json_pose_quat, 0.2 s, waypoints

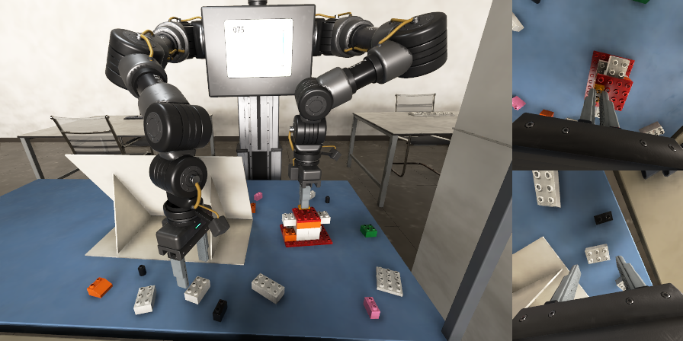R 621 -155 70, 0 0 -100, 93 -36 0, 62. L 413 111 93, 0 0 -100, 100 6 -1, 9. Base. Camera 996 -26 436, -92 1 -38, 2 100 -2
{"right": {"position": [0.621, -0.155, 0.070], "rotation": [0.000, -0.826, -0.564, -0.001], "gripper": 0.062}, "left": {"position": [0.413, 0.111, 0.093], "rotation": [0.001, -0.687, -0.727, 0.003], "gripper": 0.009}, "base": [0.000, 0.000, 0.000]}

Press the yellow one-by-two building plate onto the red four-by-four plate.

{"right": {"position": [0.621, -0.154, 0.070]}, "left": {"position": [0.413, 0.110, 0.091], "gripper": 0.006}, "base": [0.000, 0.000, 0.001]}
